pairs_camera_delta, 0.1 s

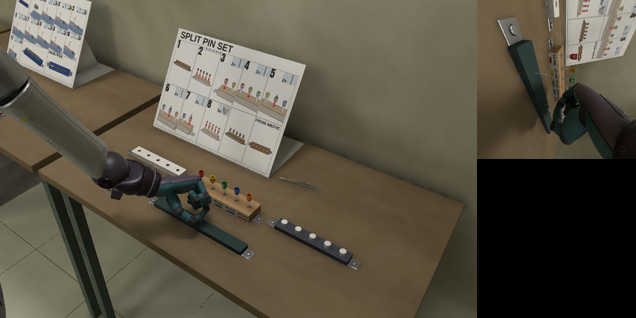R -75 135 961, 62 79 3, 59 -49 64, 0, tips 17 40 107, 19 51 108, 6 43 67, -10 40 60, -21 40 54. Base. Camera 725, 0 -79 -61

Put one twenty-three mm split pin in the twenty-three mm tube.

position x=+2 y=-17 z=-10 rotation rx=+0.0 ry=+0.0 rz=-0.1 grip=+1 thumb thumb_x=+1 thumb_y=+5 thumb_z=-2 index index_x=+1 index_y=-4 index_z=-3 middle middle_x=+0 middle_y=+1 middle_z=-2 ring ring_x=+0 ring_y=+1 ring_z=-1 little little_x=+0 little_y=+1 little_z=-1 | base forward=+0 left=+0 turn_left=+0.0
